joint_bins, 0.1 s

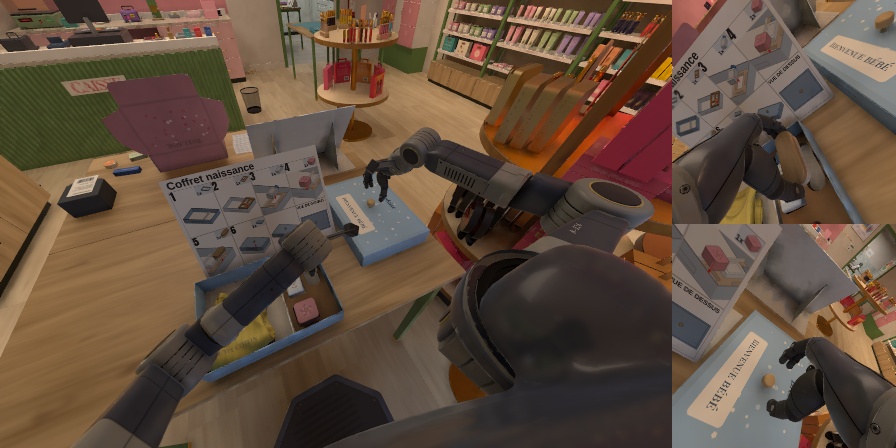R joints 74 86 -91 90 73 -54 22, 545 -389 147, 0 0 -100, 100 -2 0, 58, tips 15 10 124, 24 83 125, 6 83 125, -10 41 66, -22 39 60. L joints -14 47 -56 90 5 -103 66, 441 -108 94, -1 1 -100, -100 3 1, 83, tips 15 1 124, 24 -98 125, 6 -95 125, -10 -42 56, -22 -42 51. Torso joints 578. Base. Head -26 49. Camera 104 -37 616, 59 -29 -75, -44 -90 0

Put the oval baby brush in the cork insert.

128 128 128 128 128 128 128 152 128 128 128 128 128 128 128 128 128 128 128 128 128 128 128 128 127 128 127 127 129 128 180 128 128 128 128 128 128 128 128 128 128 128 128 128 128 128 128 128 128 128 128 128
